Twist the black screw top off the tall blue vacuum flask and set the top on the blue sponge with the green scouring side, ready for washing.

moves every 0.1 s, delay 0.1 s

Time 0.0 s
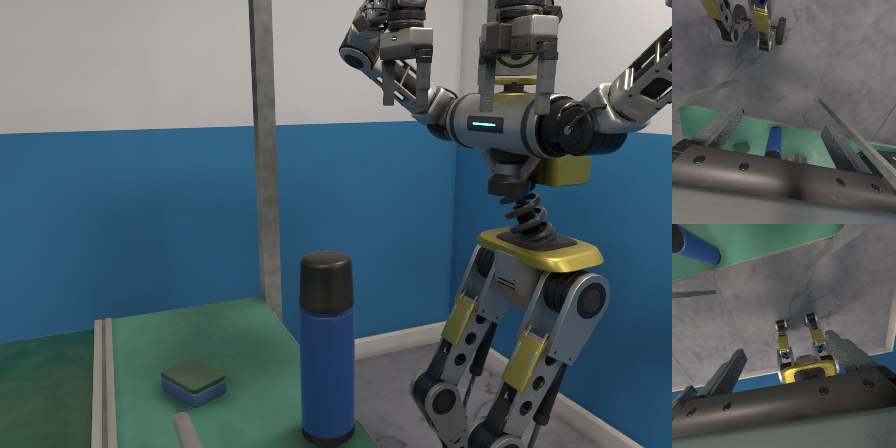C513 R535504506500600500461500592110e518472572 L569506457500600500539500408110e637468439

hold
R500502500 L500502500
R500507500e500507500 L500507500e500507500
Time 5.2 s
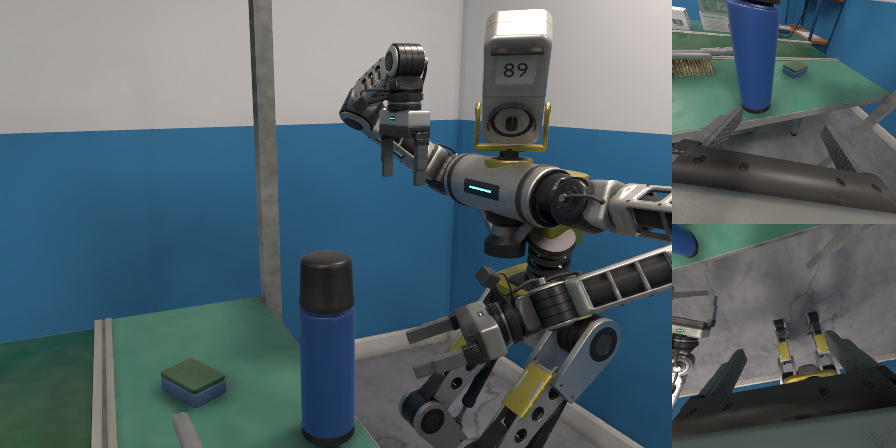C513 R535539506500600500461500592110e518507572 L530595436406534500501504600110e645544425

L484486483500484510500
L486483488499488509500
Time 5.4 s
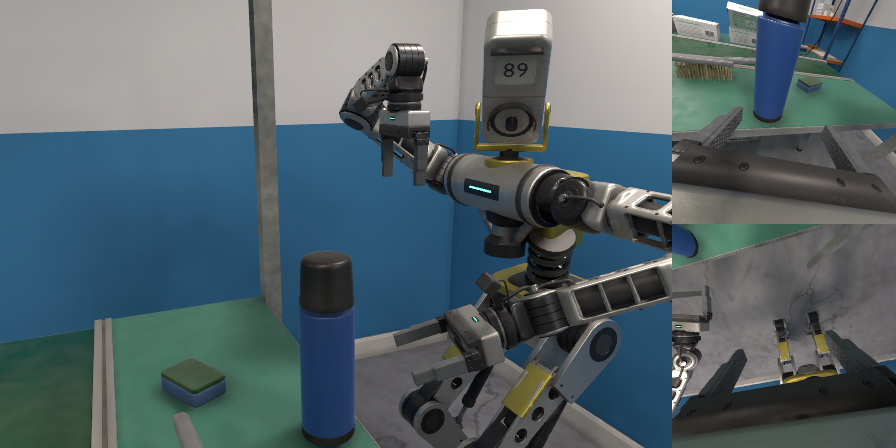C513 R535539506500600500461500592110e518507572 L526593431404526487487501599110e643550424

L491488493499493506500
hold
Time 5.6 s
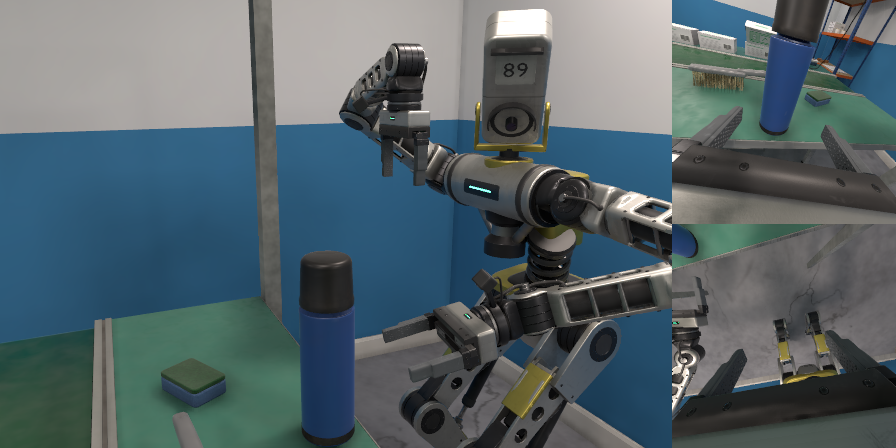C513 R535539506500600500461500592110e518507572 L523589429404519478477500597110e642555424

hold
hold
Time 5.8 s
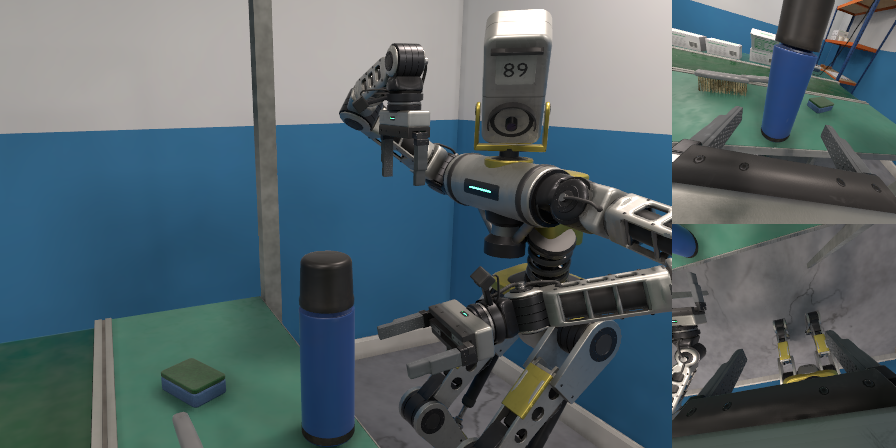C513 R535539506500600500461500592110e518507572 L522588428405517475475500597110e641556424

R500500500500522500500e509486506 L484504495
R500500500500544500500 L467507490
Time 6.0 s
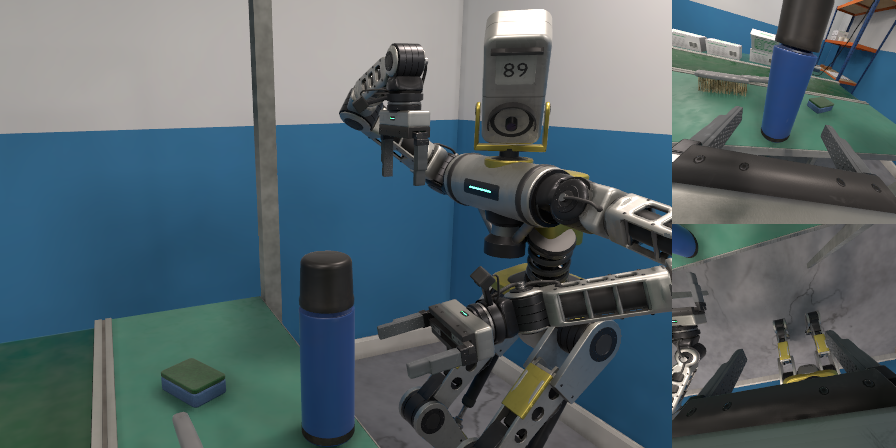C513 R535539506500600500461500592110e518507572 L522588428405517475475500597110e641556424

R500499500500554500500e512482508 L457508488e467538499
R500500500500554500500 L455508488
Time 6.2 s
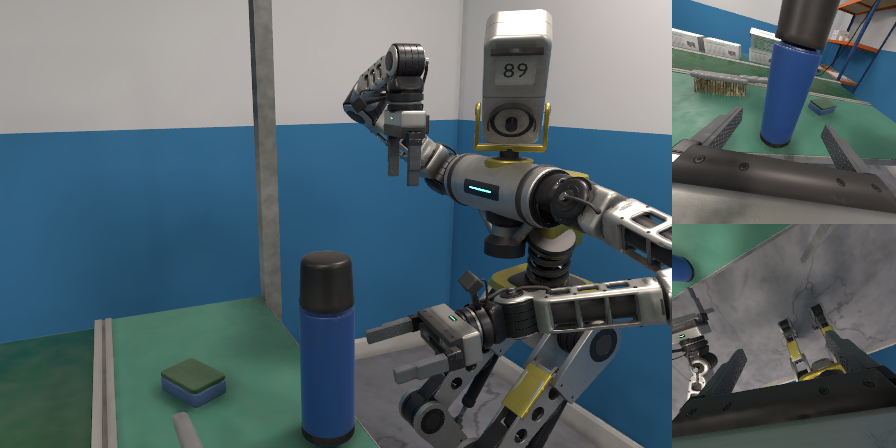C513 R535539506499600500491500600110e521503574 L516590426405517475475500597110e637564424

R500500500500554500500 L458507490
R500500500500554500500e512487505 L464507491
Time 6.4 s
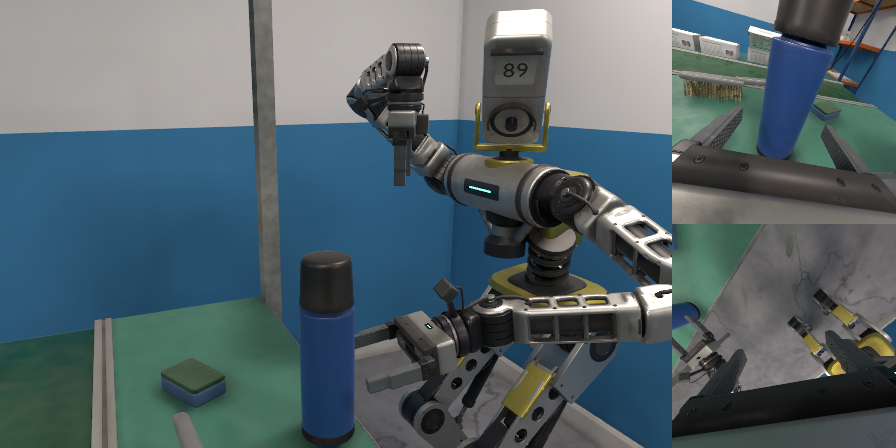C513 R535539506500600500531500595110e523500575 L506592423405517475475500597110e629571424

R500500500500554500500 L470506492
R500500500500551500500 L477504494
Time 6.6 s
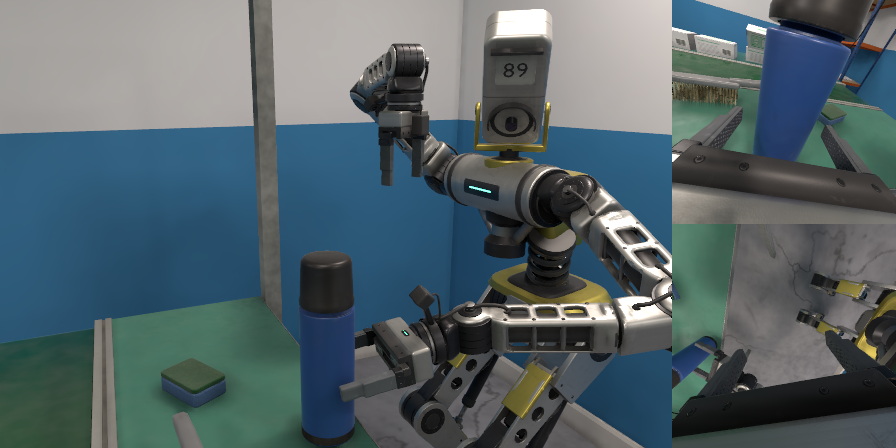C513 R535539506500600501558500582110e526497576 L500593422405517475475500597110e621575424

R499500500500532500500 L487503496
hold
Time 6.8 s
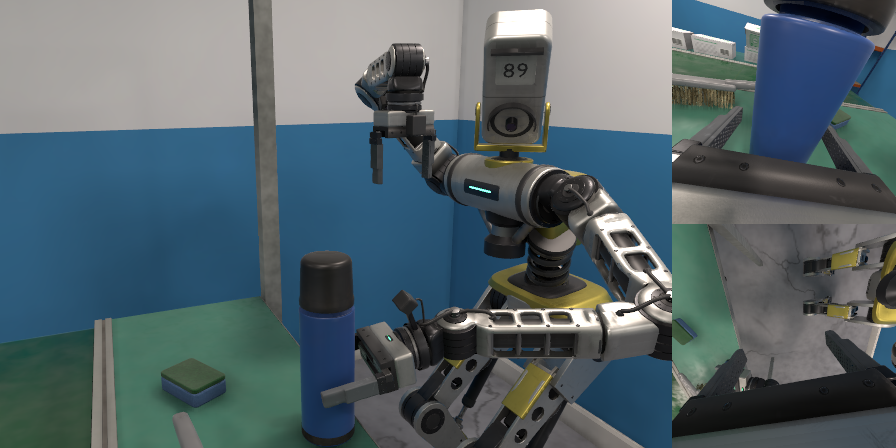C513 R535539506500600501589500546110e528495577 L493594420405517475475500597110e617577425

hold
R501500500500500500500 L500499500500500500460
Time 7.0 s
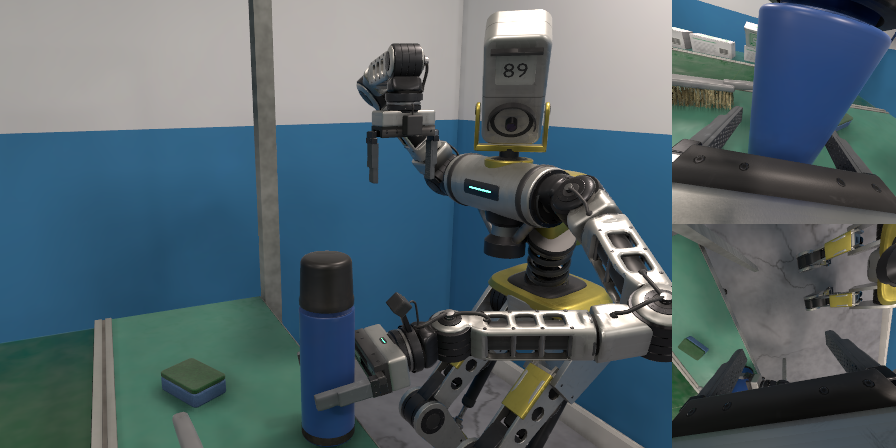C513 R535539506500600501593500536110e529494577 L492595419405517475475500597110e615577425

L500500500500500500460
L500500500500500500460
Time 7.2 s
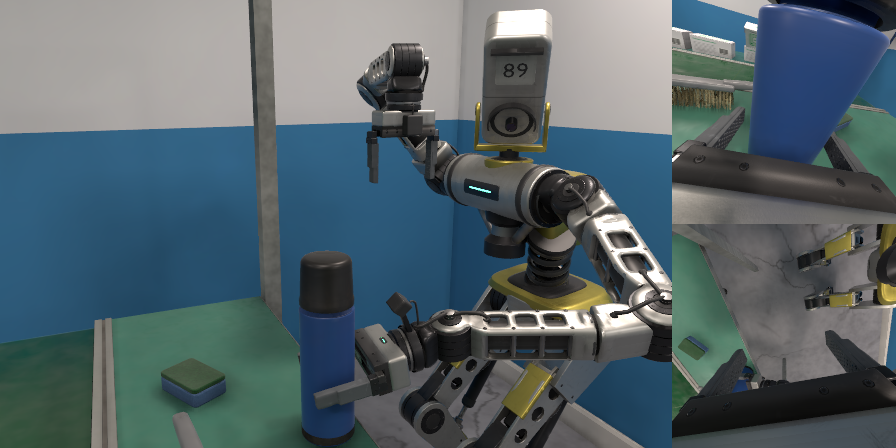C513 R535539506500600501593500536110e529494577 L492595419405517475475500597104e616577425

R500500500 L500500499500500500490
R500500500500503500500 L501499500500500500490
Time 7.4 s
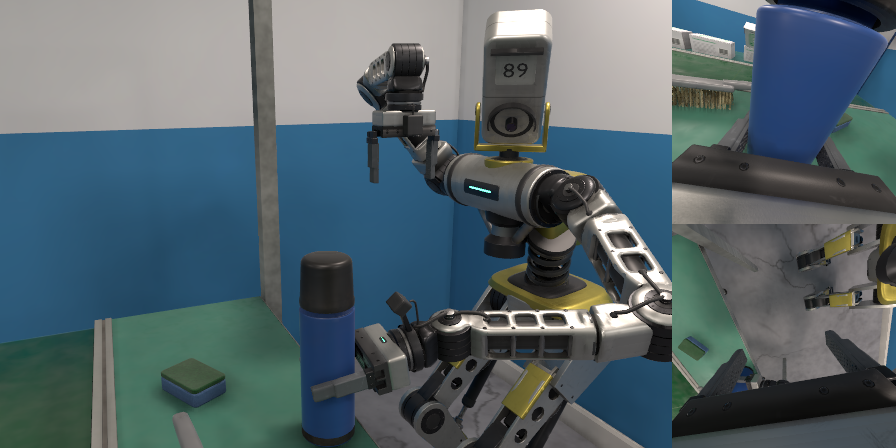C513 R535539506500600501593500536110e529494577 L492594419405517476475500597073e615577425

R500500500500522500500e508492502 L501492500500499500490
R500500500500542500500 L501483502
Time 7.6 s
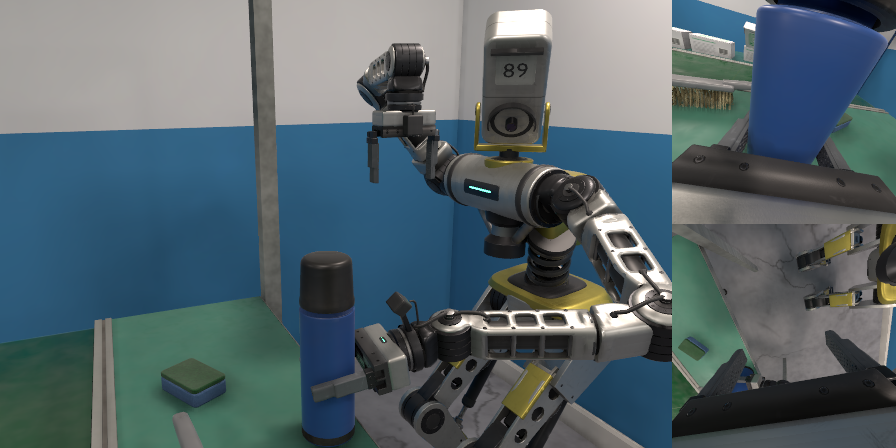C513 R535539506500600501594500535110e529494577 L492594419405517476475500597073e616577425

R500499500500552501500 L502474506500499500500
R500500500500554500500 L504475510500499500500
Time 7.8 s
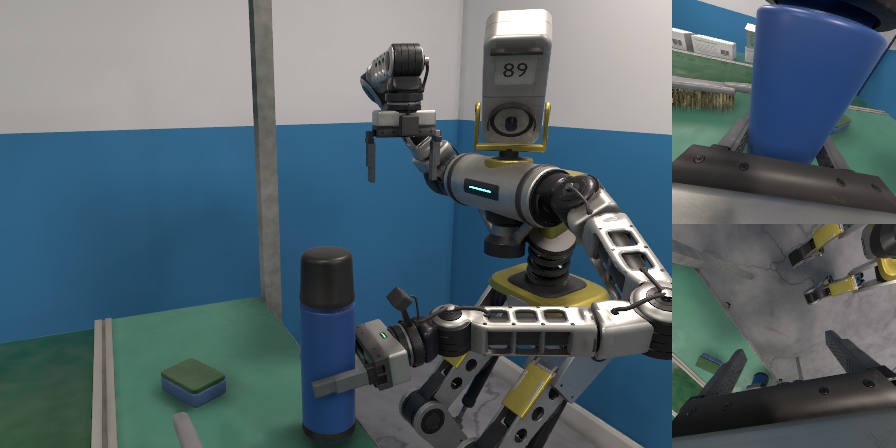C513 R535539506500600501600500506110e532492578 L492591420405517475474500597073e616575424

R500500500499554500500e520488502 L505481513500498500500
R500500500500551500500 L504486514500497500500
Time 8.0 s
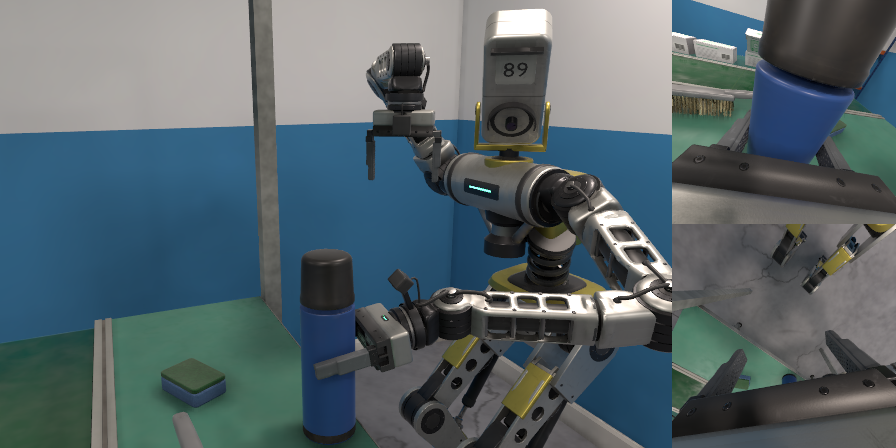C513 R535539506500600501594500466110e535489578 L493586422405517474473500596074e616572423

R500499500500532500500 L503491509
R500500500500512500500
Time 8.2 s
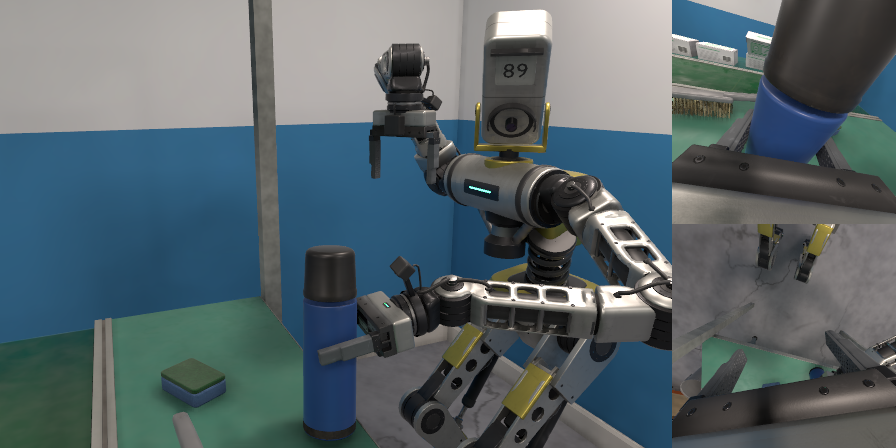C513 R535539506500600500575500434110e539487578 L494583425406518472471500596075e616572423

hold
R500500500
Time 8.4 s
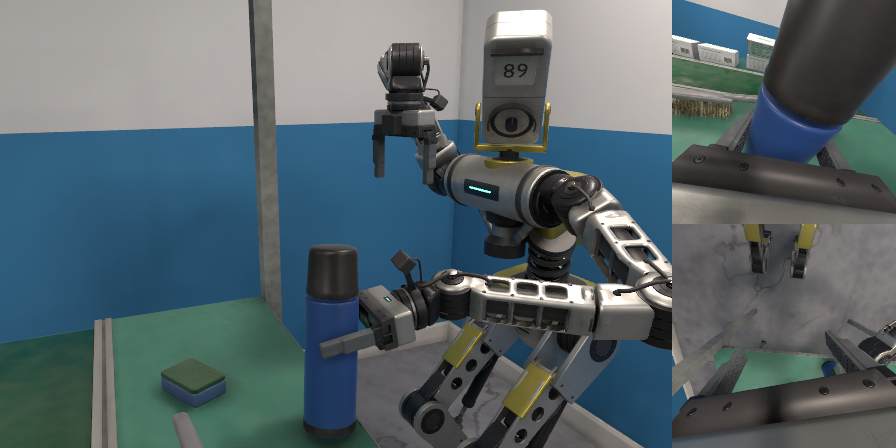C513 R535539506500600500567500426110e540486578 L494582425406517471471500596075e616572423

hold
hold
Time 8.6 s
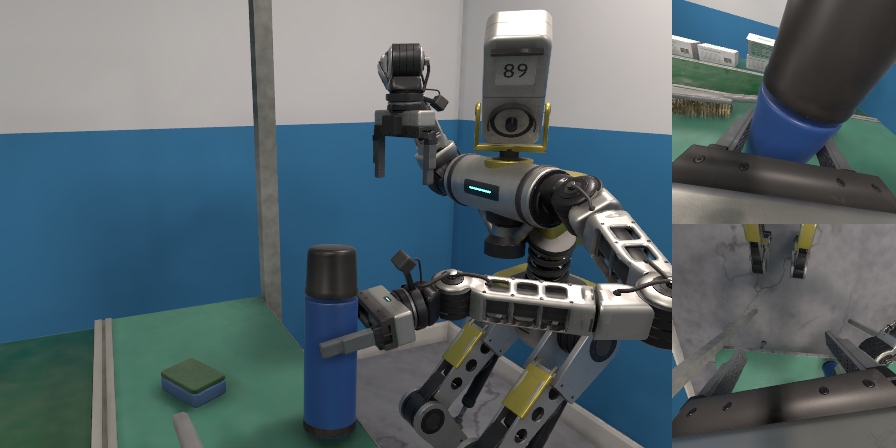C513 R535539506500600500567500426110e540486578 L494582425406517471471500596076e616572423

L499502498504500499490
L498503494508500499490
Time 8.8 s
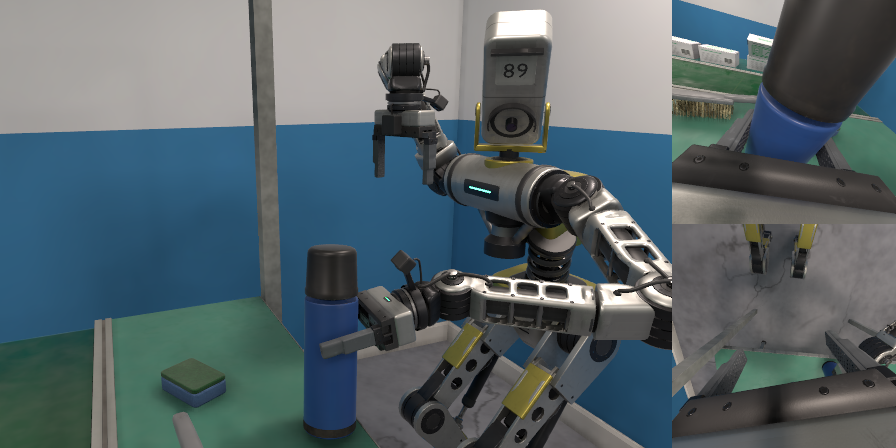C513 R535539506500600500567500426110e540486578 L494582425406517471471501596074e616572423

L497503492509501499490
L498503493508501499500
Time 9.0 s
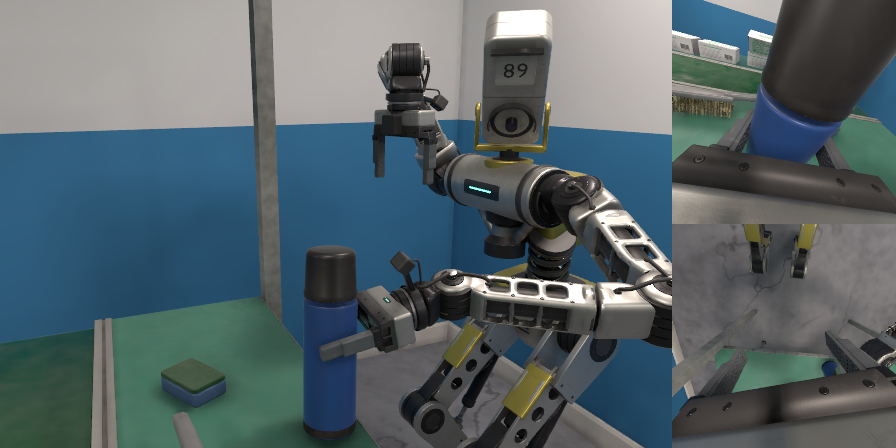C513 R535539506500600500567500426110e540486578 L494582423406520472471497596074e616571423

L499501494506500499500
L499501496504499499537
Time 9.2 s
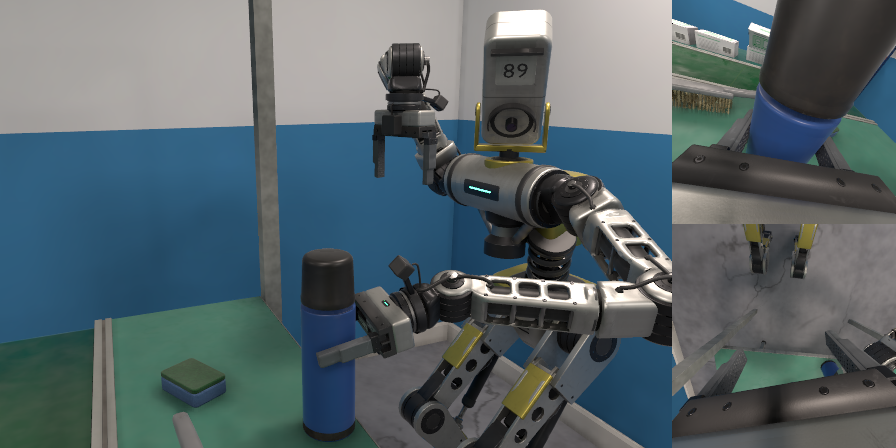C513 R535539506500600500567500426110e540487578 L493583422406522474472492596074e616570423

hold
L500501499501500500500
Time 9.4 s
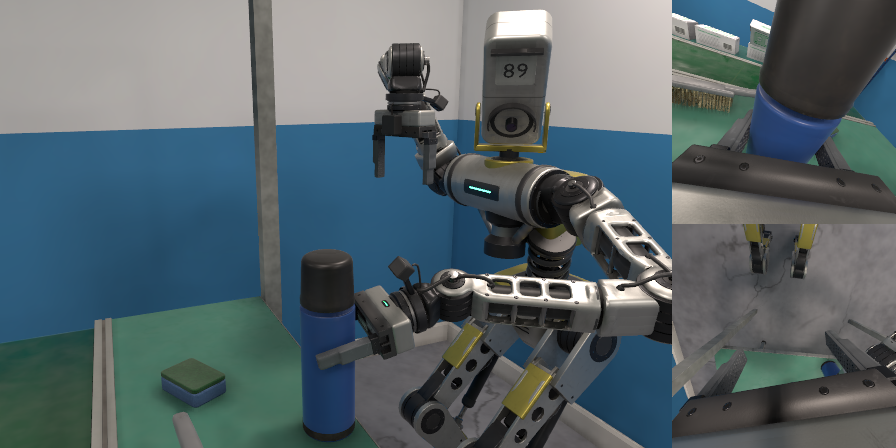C513 R535539506500600500567500426110e540487578 L493583421406524474471489595085e616569422

hold
hold
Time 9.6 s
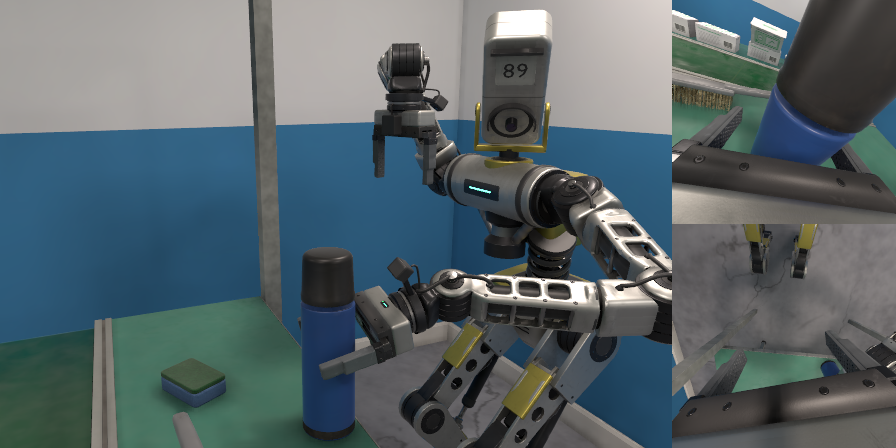C513 R535539506500600500567500426110e540487578 L493583421406524474471488595110e616569422

hold
hold
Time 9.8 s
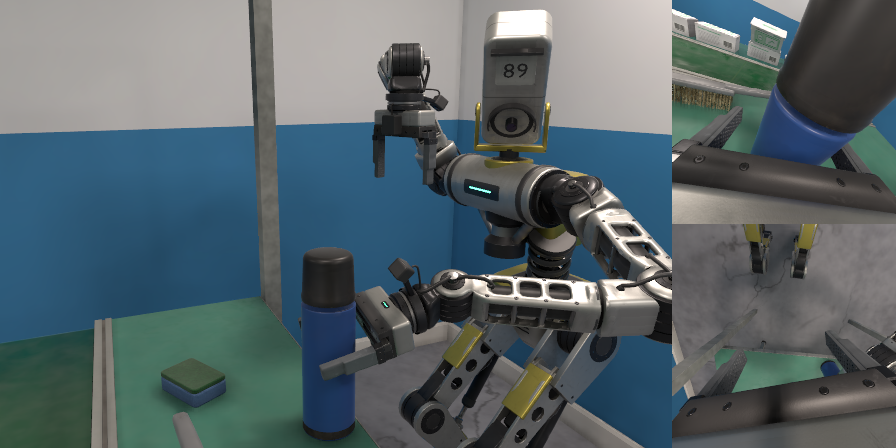C513 R535539506500600500567500426110e540487578 L493583421406524474471488595110e616569422

hold
hold
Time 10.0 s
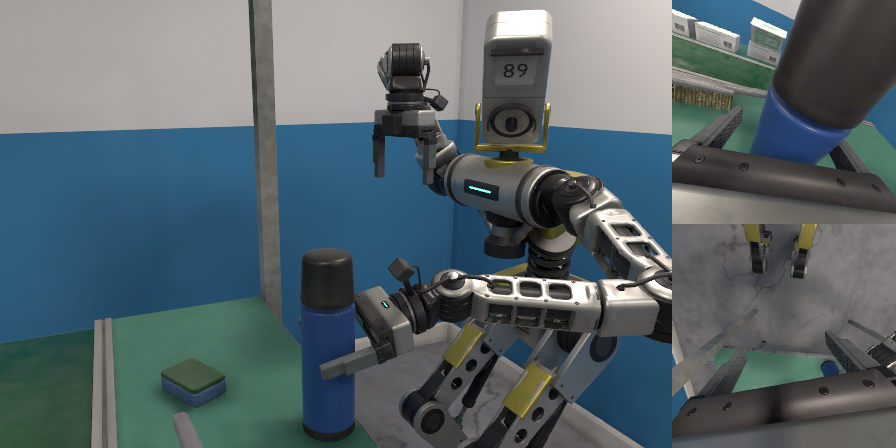C513 R535539506500600500567500426110e540487578 L493583421406524474471488595110e616569422

hold
hold
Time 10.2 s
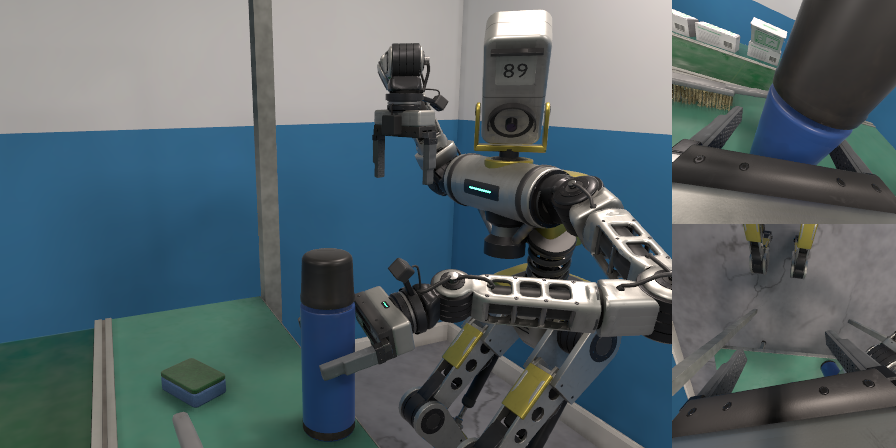C513 R535539506500600500567500426110e540487578 L493583421406524474471488595110e616569422

hold
hold
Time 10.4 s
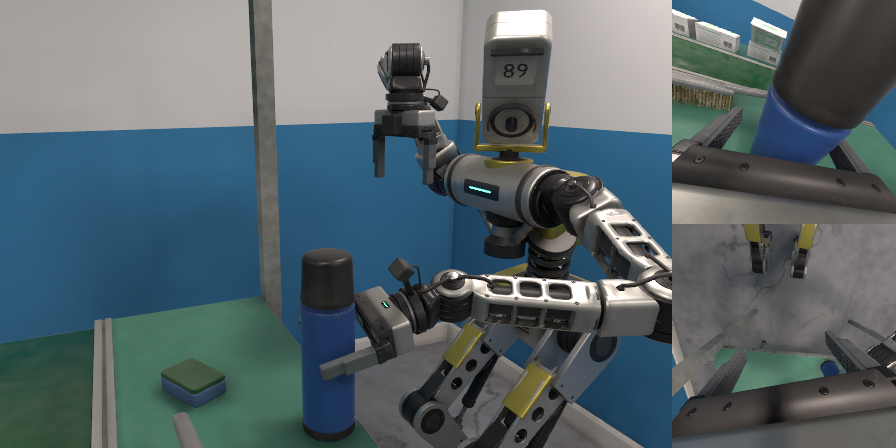C513 R535539506500600500567500426110e540487578 L493583421406524474471488595110e616569422

hold
hold
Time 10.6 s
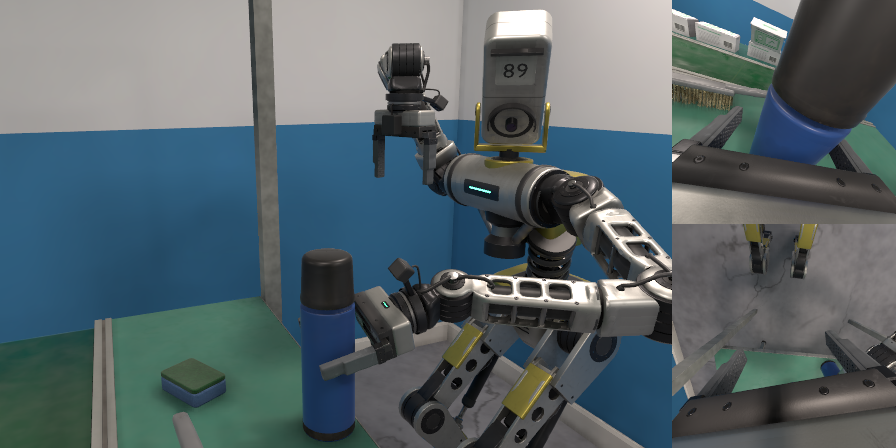C513 R535539506500600500567500426110e540487578 L493583421406524474471488595110e616569422

R500500500500503500500 L500502500
R500500500500519500500 L499513501496501501500
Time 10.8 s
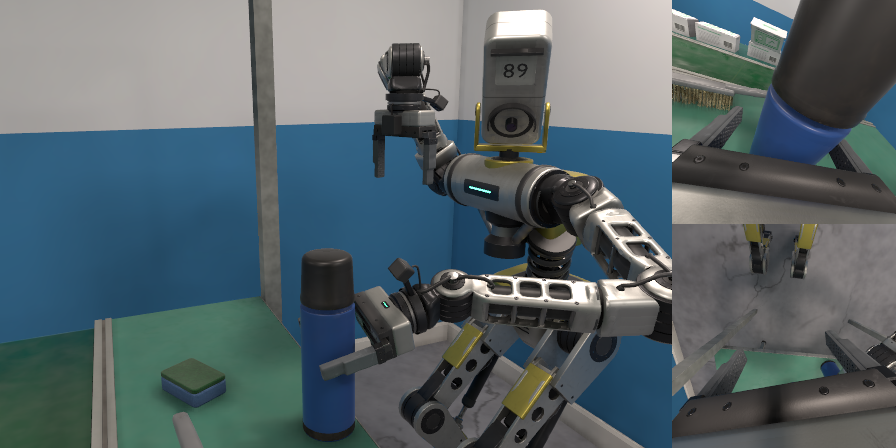C513 R535539506500600500567500426110e540487578 L493583421406524474471488595110e616569422

R500500500500536500500 L498525502491502502500
R500500500500544500500e510494499 L498527503491503502500
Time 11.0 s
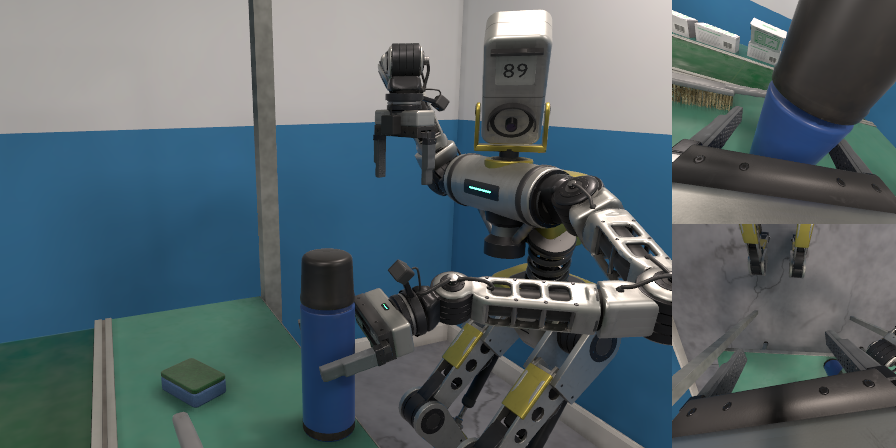C513 R535539506500600500564500423110e541486578 L493584421406523474471489595110e616571423

R500500500500542500500e505497500 L499522502493503502500
R500500500500527500500 L500512501496501501500
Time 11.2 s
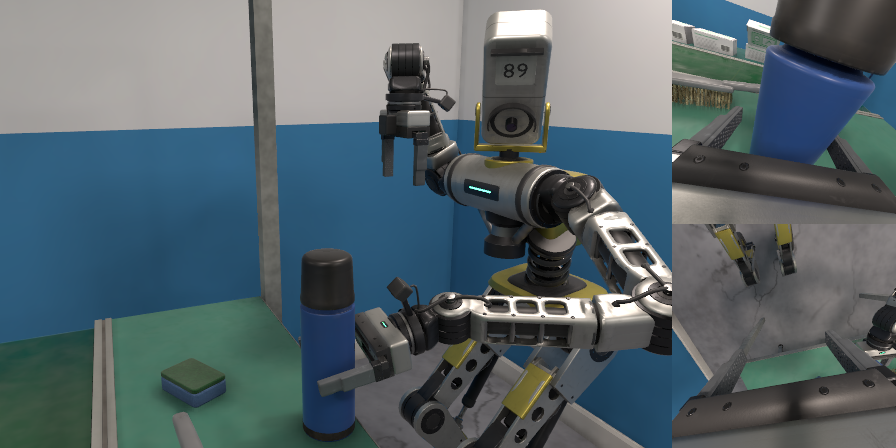C513 R535539506500600500530500405110e544485578 L492591421405520475474496596110e616575424

L500505500498500500500
hold
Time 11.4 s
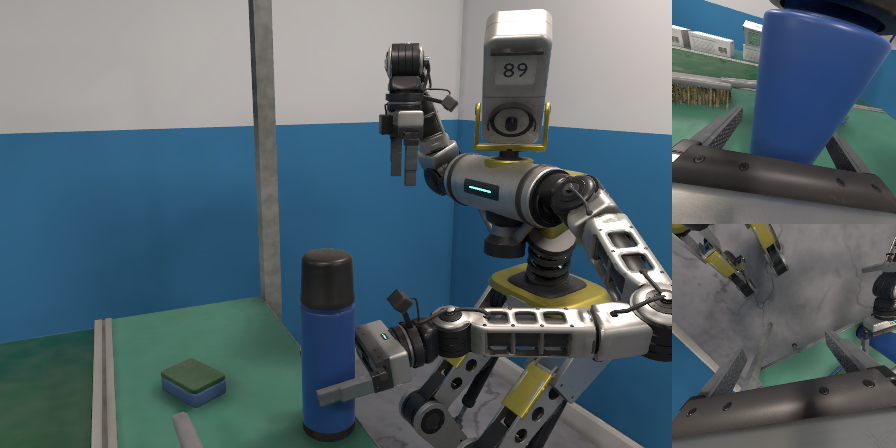C513 R535539506500600500507500400110e544484578 L492595422405518475475499597110e616577425

R500500500500500500500 L500500500500500500460
R500500500 L500500500500500500460
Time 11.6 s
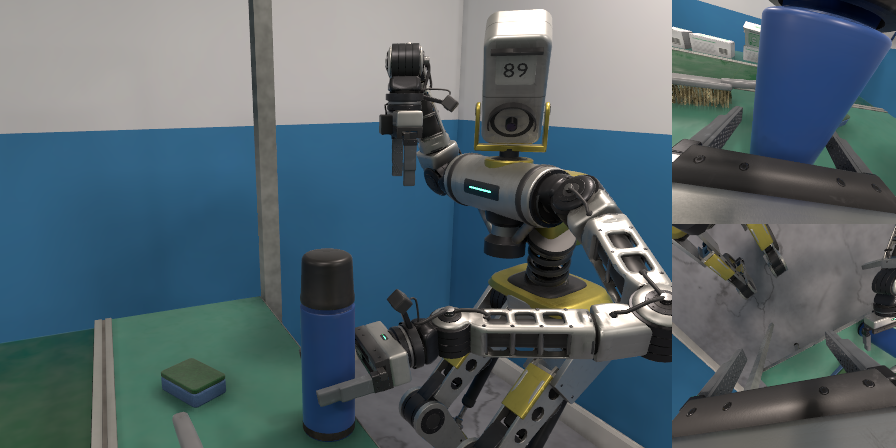C513 R535539506500600500506500400110e544484578 L492595422405518475475500597110e616577425

L500500500500500500460
L500500500500500500460
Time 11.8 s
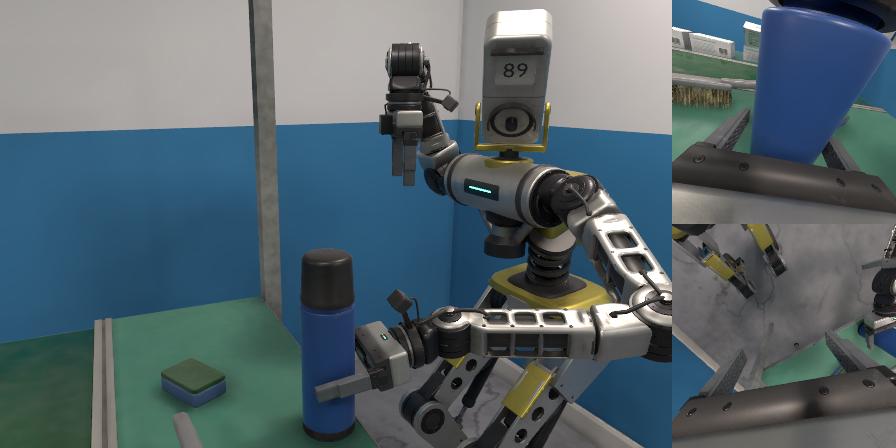C513 R535539506500600500506500400110e544484578 L492594422405518475475500597077e616577425

L500500499500500500490
L500500499500500500490
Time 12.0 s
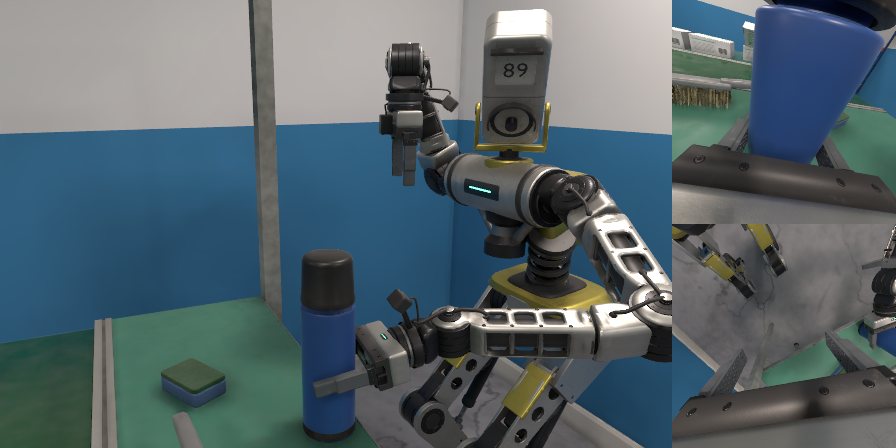C513 R535539506500600500506500400110e544484578 L492594422405518475475500597073e616577425

R500500500500503500500e497501501 L500499500500500500490
R500500500500519500500e496501501 L500491500
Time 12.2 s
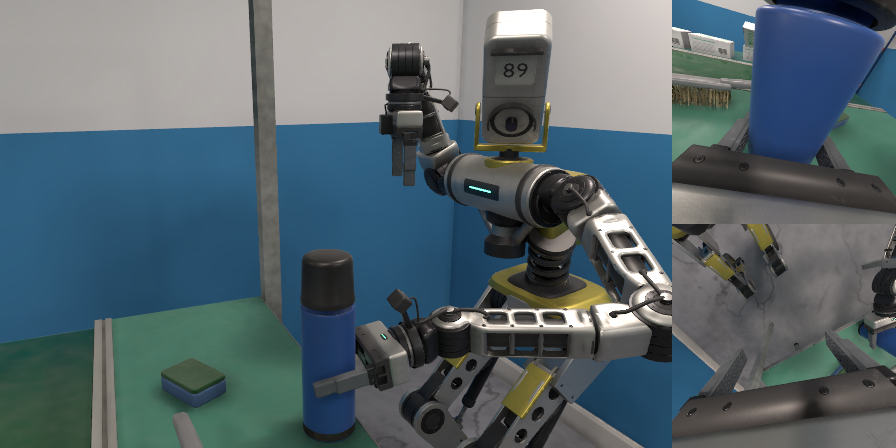C513 R535539506500600500506500400110e544484578 L492594422405518475475500597073e616577425

R500500500500536500500e498501500 L500482502500499500500
R500500500500544500500e499500500 L501475507500498501500
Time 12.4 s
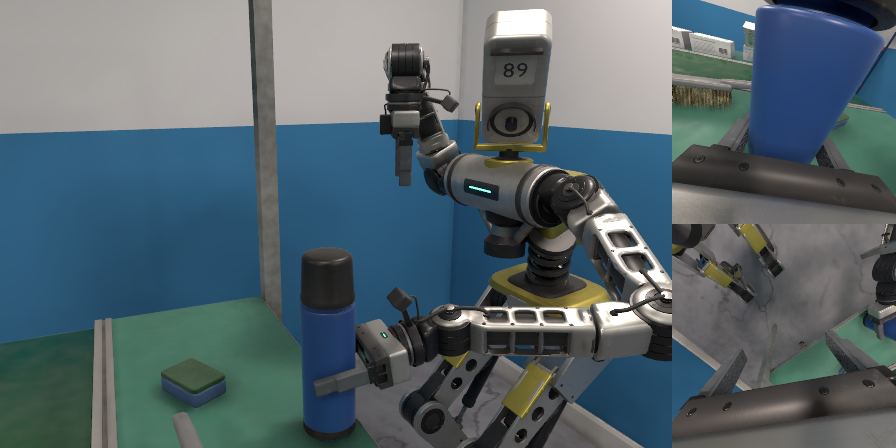C513 R535539506500600500487500401110e544485578 L492593422405518475475500597073e616577425

R500500500500545500500e501500500 L502475511500497500500
R500500500500546500500e500500500 L502478513500497500500
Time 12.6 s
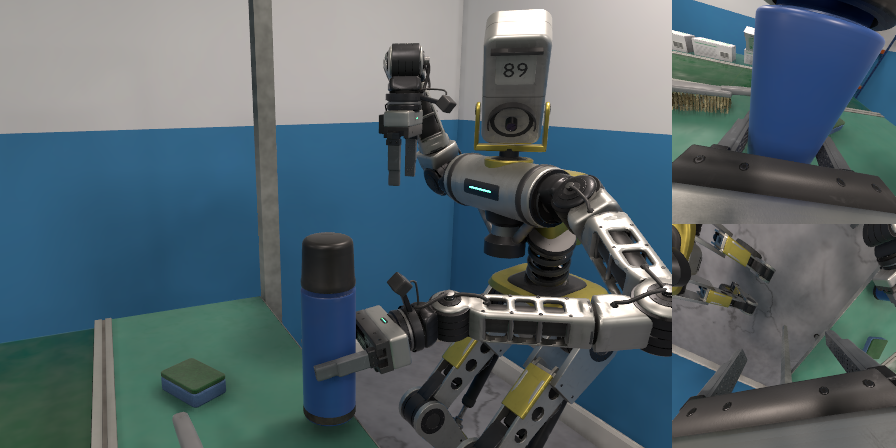C513 R535539506500600500456500410110e543485578 L493588424405518473473500596073e615575424

R501500501500543500500 L502483514500497500500
R500500501500527500500 L502491509
